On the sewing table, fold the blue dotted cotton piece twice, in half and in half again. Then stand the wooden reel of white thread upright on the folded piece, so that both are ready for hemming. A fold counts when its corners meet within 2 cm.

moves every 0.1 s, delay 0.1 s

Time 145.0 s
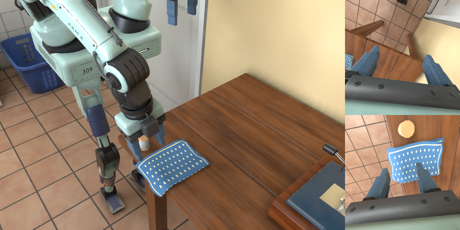C540 R485633372513599510577484562055e427533402 L505594474500600500559500581091e498502540

R493507486510501488497
R490511481514501482500
R490513480516501480500
R492515483516501479500
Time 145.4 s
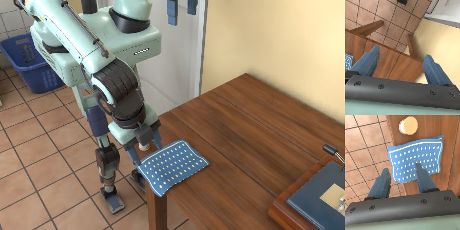C540 R484635368522596517575472560052e422538398 L506594474500600500559500581091e498502540

R494516486516501479500
R496517490515502479500
R498519493516502479500
R500521497516501479500
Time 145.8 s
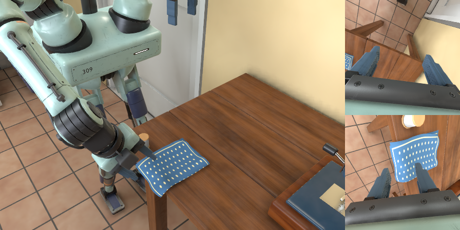C540 R482640364543584533566446552052e412551390 L505594474500600500559500581091e498502540

R502524499516501479500
R503525502515500480500
R504524503514501481500
R507518505510500486500
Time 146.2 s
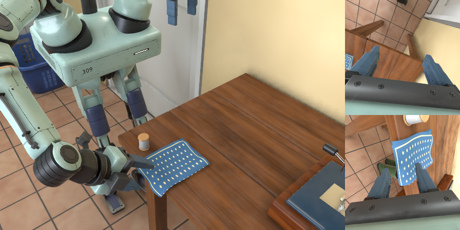C540 R482647363560565546552424539052e406570386 L505594474500600500559500581091e498502540

R510510507
R516504511
R519502515
R516501513
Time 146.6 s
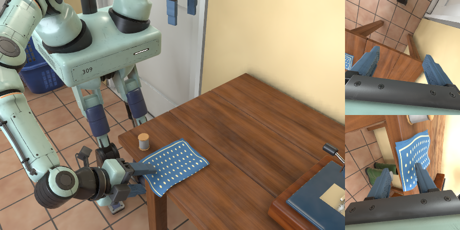C540 R484651364567553551542415532052e407581386 L505594473500600500559500581091e498502540

hold
R503500502
hold
hold
